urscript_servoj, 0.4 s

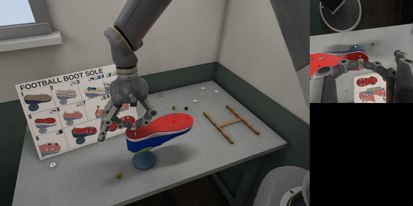R joints 18 30 7 106 -15 59 -75, 550 -88 196, -9 9 -99, 68 73 1, 11, tips 0 -20 158, 30 100 174, 0 14 160, -30 96 175. Torso joints 805. Base. Camera 190 271 656, 48 -65 -59, -81 -59 -2
servoj([0.3146, 0.5265, 0.1201, 1.8525, -0.2574, 1.0256, -1.3126])
rq_move(237)
set_thumb([0.000, -0.020, 0.158])
set_index([0.030, 0.100, 0.174])
set_middle([0.000, 0.014, 0.160])
set_ring([-0.030, 0.096, 0.175])
set_torso([0.805])
set_base([0.000, 0.000, 0.0000])

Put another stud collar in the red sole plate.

servoj([0.3133, 0.5284, 0.1191, 1.8530, -0.2606, 1.0326, -1.3130])
rq_move(255)
set_thumb([0.000, -0.016, 0.156])
set_index([0.030, 0.100, 0.175])
set_middle([0.000, 0.008, 0.157])
set_ring([-0.030, 0.095, 0.176])
set_base([0.000, 0.000, -0.0004])
